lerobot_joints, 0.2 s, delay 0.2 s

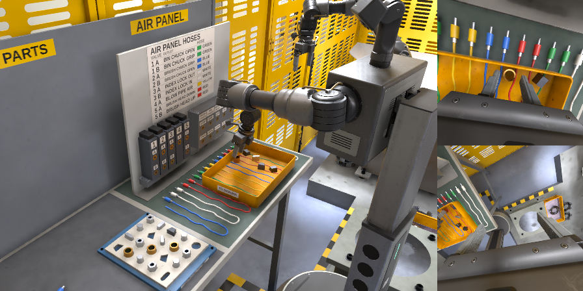R joints 129 36 -133 86 -75 32 132, 565 -386 366, 0 0 -100, 0 -100 0, 110. L joints 83 5 -113 82 -65 -19 -4, 564 73 55, 25 5 -97, 16 -99 -1, 43. Torso joints 855. Base. Camera -390 1188 936, 60 -62 -50, -71 -70 2
{"right_j1.pos": 128.9, "right_j2.pos": 36.0, "right_j3.pos": -132.5, "right_j4.pos": 85.7, "right_j5.pos": -75.4, "right_j6.pos": 31.7, "right_j7.pos": 132.1, "right_grip.pos": 100, "left_j1.pos": 82.8, "left_j2.pos": 5.1, "left_j3.pos": -112.7, "left_j4.pos": 81.7, "left_j5.pos": -65.3, "left_j6.pos": -18.6, "left_j7.pos": -3.7, "left_grip.pos": 39, "t1.pos": 854.9, "forward.pos": 0.0, "left.pos": 0.0, "turn_left.pos": 0.0}

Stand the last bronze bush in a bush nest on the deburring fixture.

{"right_j1.pos": 128.8, "right_j2.pos": 35.9, "right_j3.pos": -132.5, "right_j4.pos": 85.6, "right_j5.pos": -75.4, "right_j6.pos": 31.7, "right_j7.pos": 132.2, "right_grip.pos": 100, "left_j1.pos": 81.5, "left_j2.pos": 5.5, "left_j3.pos": -113.2, "left_j4.pos": 80.7, "left_j5.pos": -63.7, "left_j6.pos": -19.4, "left_j7.pos": -4.6, "left_grip.pos": 39, "t1.pos": 854.9, "forward.pos": -0.1, "left.pos": 0.1, "turn_left.pos": 0.0}
